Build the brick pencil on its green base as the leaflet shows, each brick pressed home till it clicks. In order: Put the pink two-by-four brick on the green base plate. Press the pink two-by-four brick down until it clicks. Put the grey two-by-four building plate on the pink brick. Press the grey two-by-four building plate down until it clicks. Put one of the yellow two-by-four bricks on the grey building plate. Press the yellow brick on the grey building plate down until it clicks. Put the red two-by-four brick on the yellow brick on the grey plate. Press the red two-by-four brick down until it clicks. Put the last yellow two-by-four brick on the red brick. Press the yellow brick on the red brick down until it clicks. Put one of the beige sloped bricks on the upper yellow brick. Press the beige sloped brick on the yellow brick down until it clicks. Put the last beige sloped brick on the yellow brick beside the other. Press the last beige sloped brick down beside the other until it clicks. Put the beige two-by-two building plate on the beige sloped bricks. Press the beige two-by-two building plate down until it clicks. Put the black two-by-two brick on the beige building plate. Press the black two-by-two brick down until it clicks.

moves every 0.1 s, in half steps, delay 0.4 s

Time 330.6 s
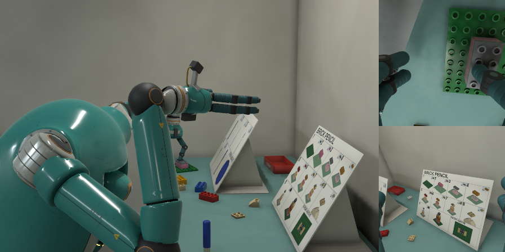C510 R522532537575507565564511424126t500425646i512574647m488574647e483600478 L479622770493600498591507541069t500543644i512456646m488456647e434567715

L497534499t500506502
L494534499
L494530499t500508502
L496508501t500508502
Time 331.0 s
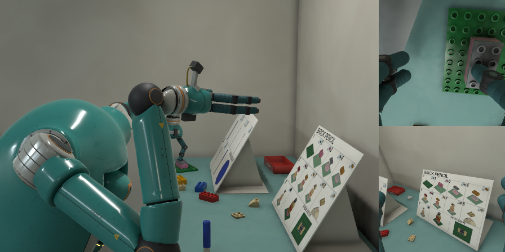C510 R522532537575507565564512424126t500425646i512574647m488574647e483600478 L479622770494600499591506541069t500542645i512456646m488456647e433567715

L497486499t500508502
L500484500t500507501
Lt500503500
Lt500497499
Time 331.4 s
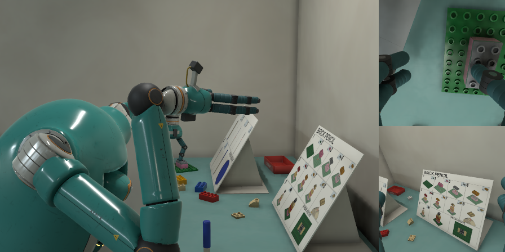C510 R522532536575507565564512424126t500425646i512574647m488574647e483600478 L479622770495600499591505541070t500543645i512456646m488456647e432567715

Lt500495499
L500496500500502500500t500502499i500494500m500493500
L501482497503508501500t500505499i500493500
L501470494507514503500
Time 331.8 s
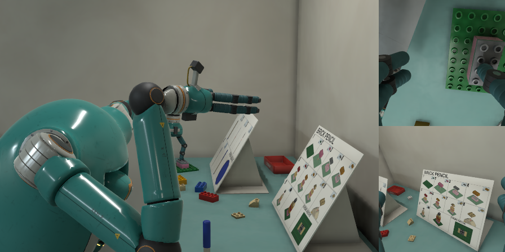C510 R522532537575507565564511424126t500425646i512574647m488574647e483600478 L478620770492600497591509540077t500550647i512456646m488456647e434565715

L503474486512524504500
L504484478514532503500t500501500
L504492471516534502500
L507494467516534502500e456504491
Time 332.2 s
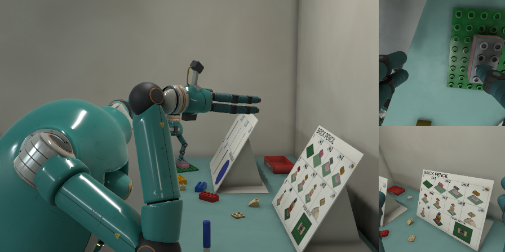C510 R522532537575507565564511424126t500425646i512574647m488574647e483600478 L479616769491600500593509535084t500551645i512450646m488450647e433563715

L507494464516534502500e457506490
L508496461516536502500
L505498461516536499500
L506498459515534497500
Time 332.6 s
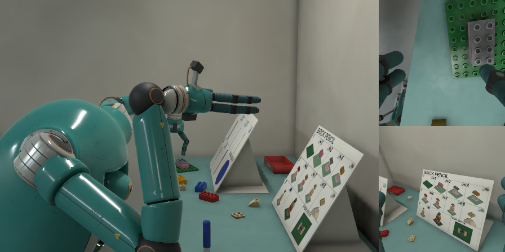C510 R522532537575507565564511424126t500425646i512574647m488574647e483600478 L479614765490599513598508515085t500552645i512449646m488449647e423562714

L507500457515534497500
L507502457514534495500
L507502457514534495500
L507500457516534494500
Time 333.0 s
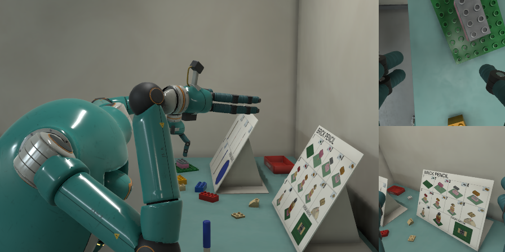C510 R522532537575507565564511424126t500425646i512574647m488574647e483600479 L481613757496596527599508489085t500552645i512449646m488449647e414563711

L506502455514536493500
L504504456514536493500
L505504458514534493500
L508504458513534491500
